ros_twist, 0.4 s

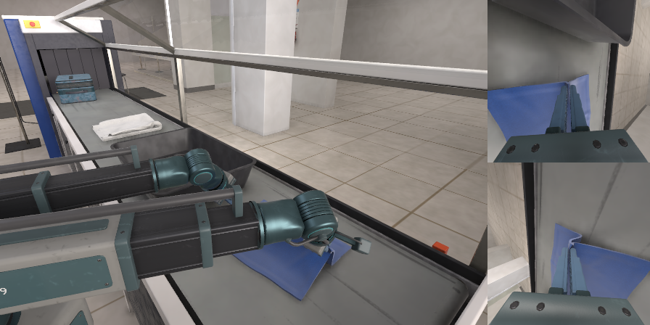R 394 -732 70, 59 -25 -77, -63 45 -63, 4. L 550 -490 71, 59 -25 -76, 63 -45 64, 5. Camera -139 -611 529, 90 13 -42, 13 -99 -1

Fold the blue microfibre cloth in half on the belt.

right_twist: {linear: {x: 0.063, y: -0.044, z: 0.117}, angular: {x: -0.39, y: -0.53, z: 0.15}}
right_gripper: {position: 0.002}
left_twist: {linear: {x: 0.011, y: -0.011, z: 0.116}, angular: {x: -0.39, y: -0.53, z: 0.15}}
left_gripper: {position: 0.007}
